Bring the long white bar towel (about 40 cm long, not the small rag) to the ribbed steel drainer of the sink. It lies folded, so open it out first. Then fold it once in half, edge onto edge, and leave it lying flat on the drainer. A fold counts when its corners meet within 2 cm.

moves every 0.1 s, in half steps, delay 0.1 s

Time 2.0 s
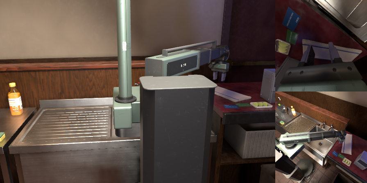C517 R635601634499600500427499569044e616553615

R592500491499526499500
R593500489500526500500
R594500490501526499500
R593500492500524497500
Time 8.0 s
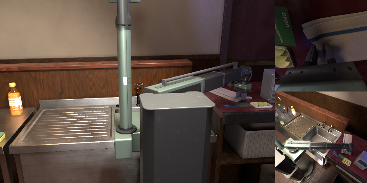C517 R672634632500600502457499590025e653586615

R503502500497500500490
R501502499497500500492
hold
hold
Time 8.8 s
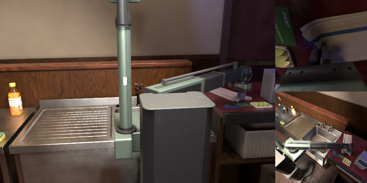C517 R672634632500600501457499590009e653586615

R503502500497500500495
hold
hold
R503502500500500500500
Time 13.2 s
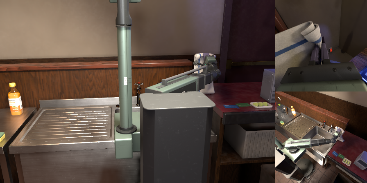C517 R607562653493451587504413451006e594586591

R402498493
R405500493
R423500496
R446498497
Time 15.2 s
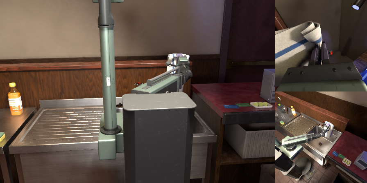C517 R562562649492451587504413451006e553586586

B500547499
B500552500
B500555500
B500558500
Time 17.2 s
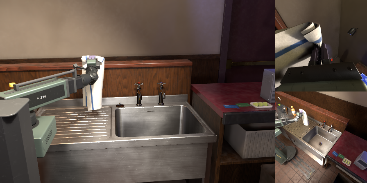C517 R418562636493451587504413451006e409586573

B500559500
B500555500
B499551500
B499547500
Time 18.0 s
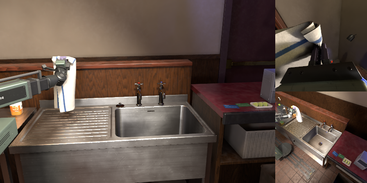C517 R376562632493451587504413451006e366586569

B500525500
B500520500
B500514500
B500509500
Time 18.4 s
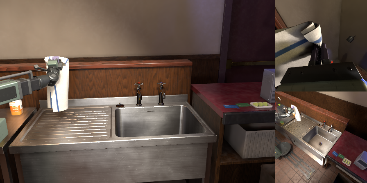C517 R367562632493451587504413451006e357586568

hold
hold
hold
hold
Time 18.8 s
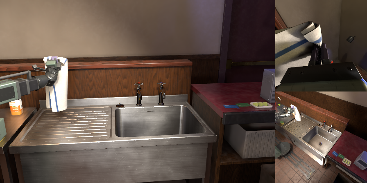C517 R366562632493451587504413451006e356586568

hold
R500500500
hold
hold
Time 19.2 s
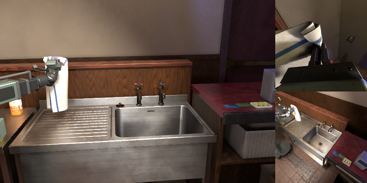C517 R366562632493451587504413451006e356586568

hold
hold
hold
hold
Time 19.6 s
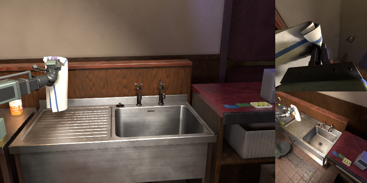C517 R366562632493451587504413451006e356586568

hold
hold
hold
hold
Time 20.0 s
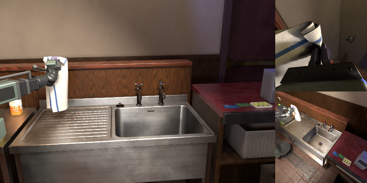C517 R366562632493451587504413451006e356586568

hold
hold
R498500520
R495500544
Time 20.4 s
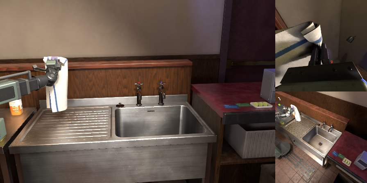C517 R366562632493451587504413451006e356586568

R493498568
R492498581
R491498588503500500500
R491498591
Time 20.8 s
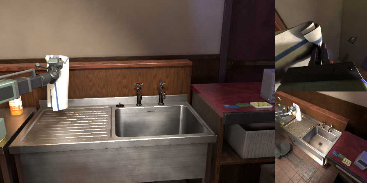C517 R364561651493450586504413450006e356586586

R491498591
R490500590
R491504586499500501500
R491510573494498500500
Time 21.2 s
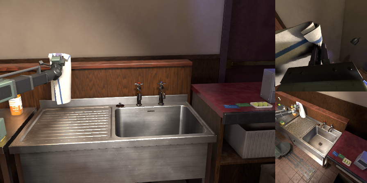C517 R362562669493450586504413450006e356586601

R494526548483498498500
R497544524470500497500
R499552513466500496500
R501556511466500496500
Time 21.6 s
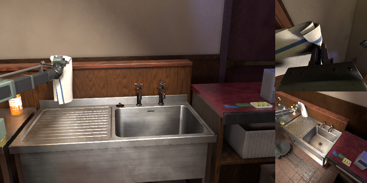C517 R361570678491467594503406467006e356586610

R500560506463500496500
R500560494464500498500
R504554471467500498500
R507550447470500497500
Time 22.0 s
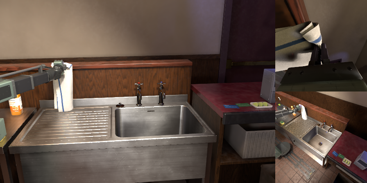C517 R361582677491492599501400492006e356586605

R506546427473500497500
R507542417474500499500
R507546417473500497500
R507552420469500496500
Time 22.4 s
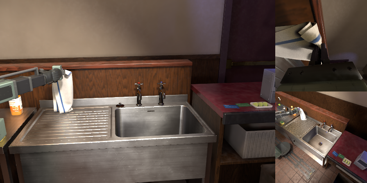C517 R363591659491511599499401511005e356586589

R507556420466500496500
R507558420464500498500
R506558425464500498500
R506558427463500496500
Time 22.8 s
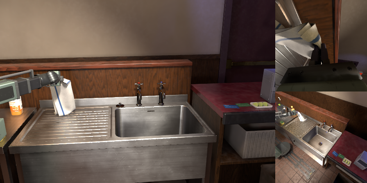C517 R364603642492535593497406535005e356586574

R506556430463500496500
R505554435463500496500
R505552440463498496500
R504548447464498498500
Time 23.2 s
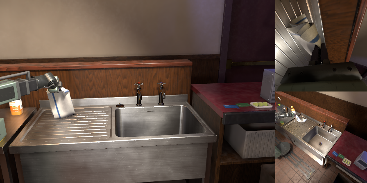C517 R366614627493558581495419558005e356586566

R503538460469500499500
R503528473477500498500
R501516487
R500506497496500499500
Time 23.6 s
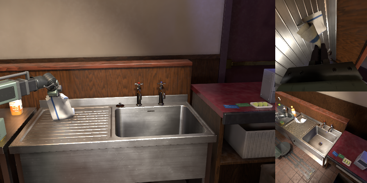C517 R366620620494570571494429570005e356586565

hold
hold
hold
hold
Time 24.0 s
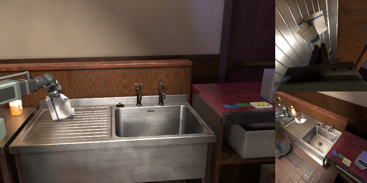C517 R366620620494571570494429570005e355586565

hold
hold
R500500500497498500500
hold
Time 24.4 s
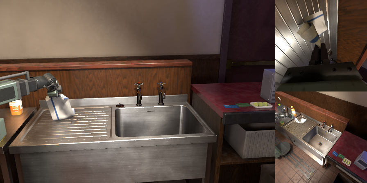C517 R366620620494571570494429571005e355586565

hold
hold
hold
hold
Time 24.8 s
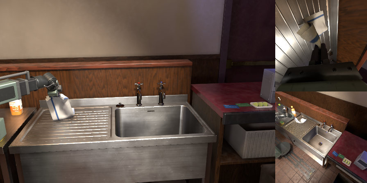C517 R366620620494571570493430571005e356586565

hold
R500504500
R500514500e499514499
R500526500e499528499
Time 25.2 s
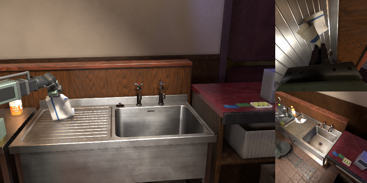C517 R366621620494571570493430571005e356586565

R500538500e500536500
R500550500e499542501
R500556500e499544504
R500554500e500542503
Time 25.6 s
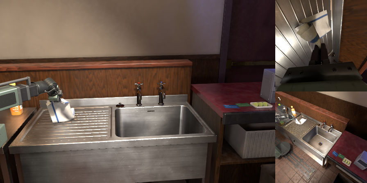C517 R366631620494572569493431572005e356596566

R501554499e499542501
R500550500e500542500
R500550500e499542499
R499550499e499542499
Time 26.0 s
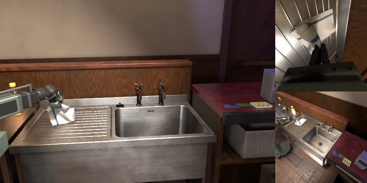C517 R366641620494573569493431572005e356606566

R500552500e500542500
R500550500e500542500
R500550500e500542500
R500544500e500542497
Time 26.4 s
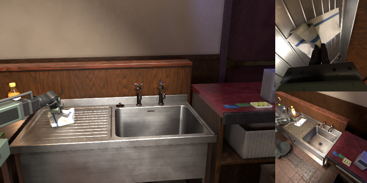C517 R366651620494572569493431572005e356616566

R500532500e500536494
R500516500e500518497
hold
hold
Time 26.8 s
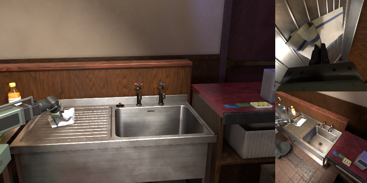C517 R366656620494571570493430571005e356621565

hold
R503502484497502500500
R507506466494502500500
R511510448493500499500
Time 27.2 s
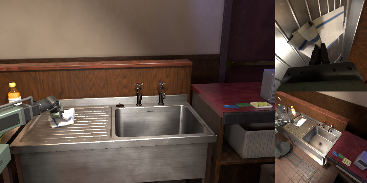C517 R367656618494572569494431572005e356621564

R513512437490500499500
R513512431487500499500
R515514433487500499500
R515520438483500498500
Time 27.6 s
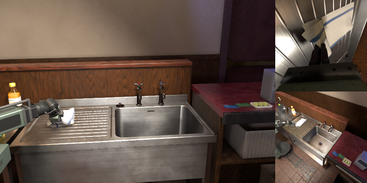C517 R370658602494577563494437577005e357621552

R514524443476500497500
R512526444470500497500
R512528444467500498500
R510528450466500496500
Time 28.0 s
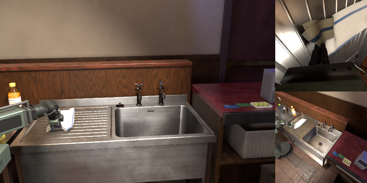C517 R373664589496588547492453588005e358621548

R507524456466500496500
R504516469472500499500
R502510483480500498510
R501506493489500498509
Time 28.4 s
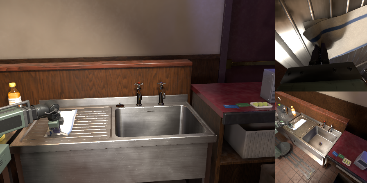C517 R374667582498596529492471595005e359621549

hold
hold
R500502500500500500513
hold
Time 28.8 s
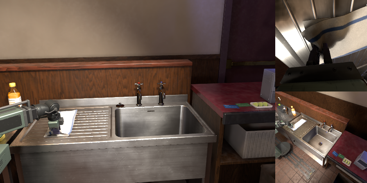C517 R374668582498596527492473596014e359621550

hold
hold
hold
hold
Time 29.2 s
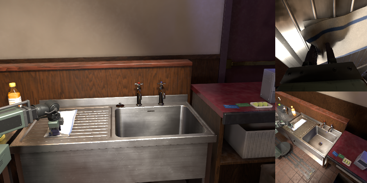C517 R374668582498596527492473596028e359621550

R500500500500500500512
hold
hold
hold
